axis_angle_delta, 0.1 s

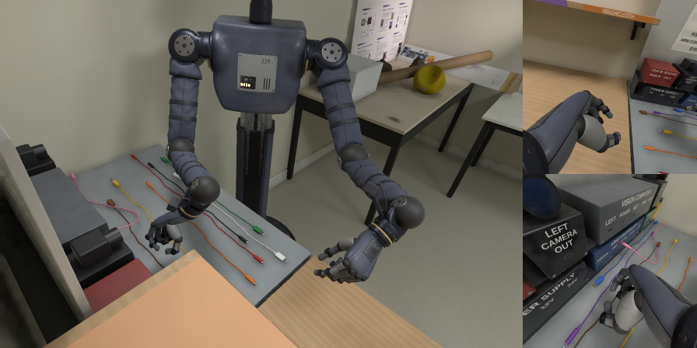R 562 -212 96, 47 -5 -88, -36 -92 -14, 11, tips 18 29 107, 18 65 108, 7 44 74, -10 40 66, -21 39 60. L 646 191 203, -21 -67 -71, -96 29 0, 17, tips 15 -24 125, 15 -69 125, 6 -43 74, -10 -40 66, -21 -39 60. Base. Camera 1110 37 786, -81 0 -59, -4 100 6

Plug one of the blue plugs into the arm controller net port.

right position: 0.3 -1.2 -0.8; rotation: -0.54 0.01 -0.84 3.0; gripper: 0.6; thumb: 0.0 0.3 0.0; index: 0.0 -0.3 0.0; middle: 0.0 0.0 0.1; ring: 0.0 0.1 0.0; little: 0.0 0.1 0.0
left position: 0.0 0.0 0.0; gripper: 1.7; thumb: 0.0 0.0 0.0; index: 0.0 0.0 0.0; middle: 0.0 0.0 0.0; ring: 0.0 0.0 -0.1; little: 0.1 0.1 0.0
base: 0.0 0.0 0.0
